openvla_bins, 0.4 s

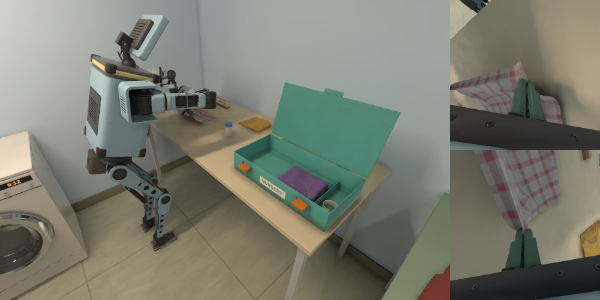R -235 -254 1573, 40 43 81, 68 -73 5, 2. L -413 -394 1788, 10 99 3, -7 -2 100, 2. Base. Camera 1547, -2 -84 -55

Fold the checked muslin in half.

91 163 117 128 128 128 1 91 163 117 121 119 126 0 128 128 128
